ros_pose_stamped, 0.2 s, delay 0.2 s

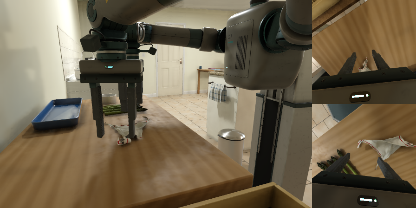R 558 51 64, 0 -1 -100, 46 89 -1, 110. L 592 323 66, 1 0 -100, 99 -14 1, 63. Base. Camera 539 742 235, -10 -96 -24, -99 11 -2
right_pose: {position: {x: 0.5585, y: 0.0507, z: 0.0644}, orientation: {x: 0.237, y: 0.971, z: -0.004, w: 0.003}}
right_gripper: {position: 0.1095}
left_pose: {position: {x: 0.5922, y: 0.3229, z: 0.0662}, orientation: {x: 0.755, y: 0.655, z: 0.006, w: 0.002}}
left_gripper: {position: 0.0634}
base: {forward: 0.0000, left: 0.0000, turn_left: 0.000}

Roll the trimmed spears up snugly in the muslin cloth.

right_pose: {position: {x: 0.5503, y: 0.0436, z: 0.0646}, orientation: {x: 0.175, y: 0.985, z: -0.004, w: 0.003}}
left_pose: {position: {x: 0.5640, y: 0.2741, z: 0.0598}, orientation: {x: 0.733, y: 0.680, z: 0.006, w: 0.002}}
left_gripper: {position: 0.0360}
base: {forward: 0.0000, left: 0.0001, turn_left: 0.000}
